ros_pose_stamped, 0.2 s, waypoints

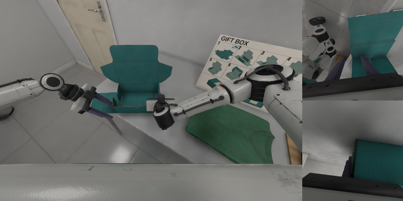R 514 -43 29, 83 1 -56, -1 100 0, 8. L 413 215 22, 1 -57 -82, 100 2 -1, 66. Base. Head 0 54. Camera 143 0 496, 58 0 -81, 0 -100 0
right_pose: {position: {x: 0.5136, y: -0.0429, z: 0.0286}, orientation: {x: -0.002, y: 0.885, z: 0.003, w: 0.467}}
right_gripper: {position: 0.0083}
left_pose: {position: {x: 0.4134, y: 0.2151, z: 0.0219}, orientation: {x: 0.666, y: 0.684, z: -0.210, w: 0.212}}
left_gripper: {position: 0.0657}
base: {forward: 0.0000, left: 0.0000, turn_left: 0.000}
head: {pan: 0.001, tilt: 0.948}

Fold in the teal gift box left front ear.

right_pose: {position: {x: 0.5134, y: -0.0420, z: 0.0276}, orientation: {x: -0.003, y: 0.884, z: 0.012, w: 0.467}}
right_gripper: {position: 0.0000}
left_pose: {position: {x: 0.4131, y: 0.1648, z: 0.0264}, orientation: {x: 0.665, y: 0.683, z: -0.212, w: 0.217}}
left_gripper: {position: 0.0658}
base: {forward: -0.0005, left: 0.0001, turn_left: 0.000}
head: {pan: -0.001, tilt: 0.948}
